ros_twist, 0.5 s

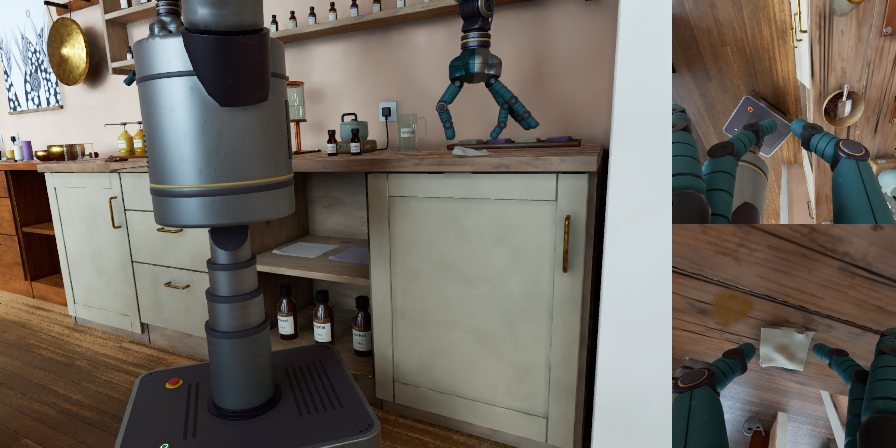R 743 73 970, -3 1 -100, 88 -47 -3, 100, tips 0 -65 232, 37 159 211, 0 63 235, -37 164 206. L -119 602 1176, 0 1 -100, 79 61 0, 22, tips 0 27 232, 37 -160 210, 0 -24 234, -37 -164 207. Camera -14 -1203 992, 24 95 -20, 97 -25 -5

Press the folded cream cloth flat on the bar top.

right_twist: {linear: {x: 0.008, y: 0.020, z: -0.007}, angular: {x: 0.01, y: 0.03, z: 0.00}}
right_gripper: {position: 0.104}
right_thumb: {thumb_x: 0.000, thumb_y: 0.000, thumb_z: 0.000}
right_index: {index_x: 0.000, index_y: 0.000, index_z: 0.000}
right_middle: {middle_x: 0.000, middle_y: 0.000, middle_z: 0.000}
right_ring: {ring_x: 0.000, ring_y: 0.000, ring_z: 0.000}
left_twist: {linear: {x: 0.000, y: 0.000, z: 0.000}, angular: {x: 0.00, y: 0.00, z: 0.00}}
left_gripper: {position: 0.022}
left_thumb: {thumb_x: 0.000, thumb_y: 0.000, thumb_z: 0.000}
left_index: {index_x: 0.000, index_y: 0.000, index_z: 0.000}
left_middle: {middle_x: 0.000, middle_y: 0.000, middle_z: 0.000}
left_ring: {ring_x: 0.000, ring_y: 0.000, ring_z: 0.000}
